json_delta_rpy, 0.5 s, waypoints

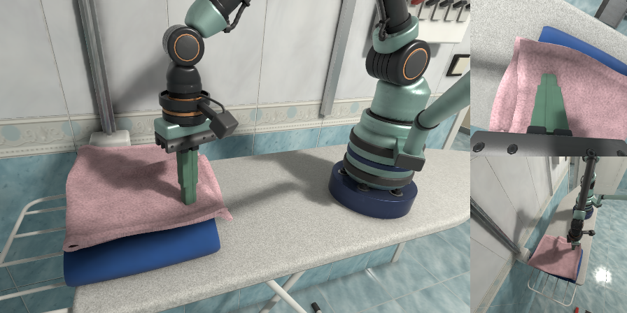R 286 301 967, 0 0 -100, 43 90 0, 0. Camera 69 610 1244, 36 -81 -47, -90 -43 5

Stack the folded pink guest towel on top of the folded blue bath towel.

{"arm": {"position": {"x": -2.3, "y": 6.6, "z": 5.3}, "rotation": {"roll": 0.1, "pitch": -0.1, "yaw": 0.0}}}
